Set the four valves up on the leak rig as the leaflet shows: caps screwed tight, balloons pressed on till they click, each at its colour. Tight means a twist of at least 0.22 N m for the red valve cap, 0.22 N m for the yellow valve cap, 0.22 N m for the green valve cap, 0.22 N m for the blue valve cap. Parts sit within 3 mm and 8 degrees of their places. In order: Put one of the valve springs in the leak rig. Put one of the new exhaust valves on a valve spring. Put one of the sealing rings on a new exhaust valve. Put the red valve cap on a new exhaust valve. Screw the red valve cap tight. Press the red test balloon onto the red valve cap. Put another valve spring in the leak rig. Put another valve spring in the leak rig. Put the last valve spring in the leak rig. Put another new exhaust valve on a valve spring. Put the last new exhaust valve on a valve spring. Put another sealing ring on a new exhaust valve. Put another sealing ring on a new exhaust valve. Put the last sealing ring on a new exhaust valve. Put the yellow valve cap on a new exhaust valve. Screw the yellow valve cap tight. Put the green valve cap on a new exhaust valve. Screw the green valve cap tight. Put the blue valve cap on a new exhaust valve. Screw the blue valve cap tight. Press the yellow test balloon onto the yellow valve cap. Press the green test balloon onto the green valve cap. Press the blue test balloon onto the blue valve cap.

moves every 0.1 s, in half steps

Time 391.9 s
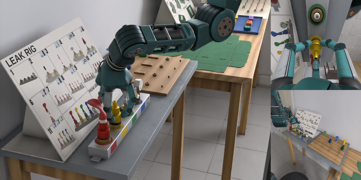C525 R487635502500600500561500421028t500478652i519511652m480512652e555575523

R500498500500574500500t500518491i478487487m523486487
R500500500500574500500m523487487
R500500500500574500500
R500500500501576498500
R500500500501570498500t500519491i476486486m524486486
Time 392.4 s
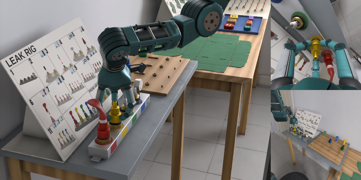C525 R487635502500600500499500400028t500478651i519511652m480512652e545570517

R499500502501546498500
R499500502498518499500
Rt500520490i475486484m525485485
hold
Rt500515493i481489489m519489490
Rt500505498i493496497m507496497
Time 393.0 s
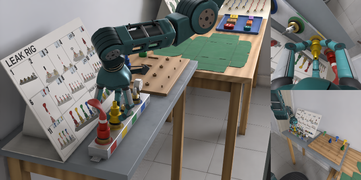C525 R487635502500600500486500401028t500478651i519511652m480512652e542568516

Rt500499500i501500500m499500500
Rt500499500
Rt500498500i501501500m499501500
Rt500498500i501501500m499501500
Rt500497500i502501500m498501500
Rt500498500
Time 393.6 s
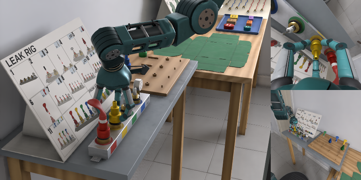C525 R487635502500600500486500401036t500474652i522513652m477513652e542568516

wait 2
Rt500499500i501501500
hold
R500500500500496500500t500498500m499500500
R500500500500470500500
R500500500500444500500
R500500500500428500500
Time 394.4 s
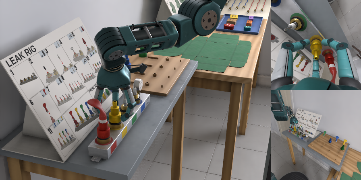C525 R487635502500600500499500400039t500472652i524514652m476514652e544570517

R500500500500426500500i501500500
R502500501500426500500
R500500500499426502500t500500501
R500500500499424502500
R500500500499426502500
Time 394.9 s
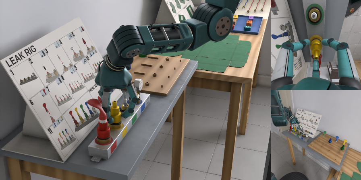C525 R487634502500600500560499420040t500471652i525514652m476514652e555575522

R501500503500426500500
R500500500500426500500
R500500500499426502500
R499500502499426502500
R501500503500426500500
